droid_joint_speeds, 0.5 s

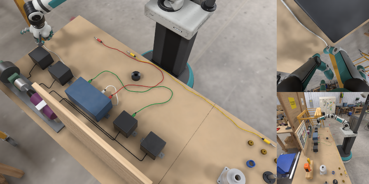R joints 31 57 54 -16 63 72, 664 -431 65, -3 -27 -96, -10 -96 27, 158, tips 0 28 99, 16 -5 146, 69 96 129, -69 95 130, -16 -5 146. Torso joints 673. Base. Camera 1000 504 1008, -38 -29 -88, -63 78 1

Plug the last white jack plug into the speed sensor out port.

[0.09, 0.31, -0.56, 0.04, 0.23, -0.16, 0.00, 0.000, 0.000, 0.001, 0.000, 0.000, 0.000, 0.000, 0.000, 0.000, 0.000, 0.000, 0.000, 0.000, 0.000, 0.000, 0.000, 0.000, 0.000, 0.000]
